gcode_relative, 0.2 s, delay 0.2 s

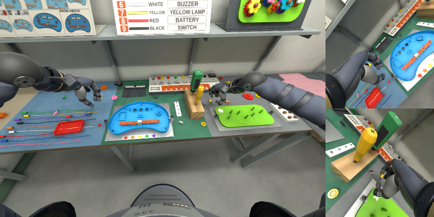R 576 -286 94, 2 0 -100, 95 32 2, 17, tips 17 24 107, 17 69 108, 6 44 74, -10 40 66, -21 39 60. L 451 281 211, 0 0 -100, -98 20 0, 19, tips 15 -30 124, 24 -64 126, 7 -63 126, -10 -40 66, -22 -39 60. Base. Head 0 49. Camera 128 0 535, 66 0 -75, 0 -100 0

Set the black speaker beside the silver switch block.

T1 G91 G1 X15.8 Y7.4 Z-26.2 A0.0 B-0.1 C0.6 S17.3
T2 G91 G1 X-9.6 Y24.2 Z16.5 A0.0 B0.0 C0.0 S18.9
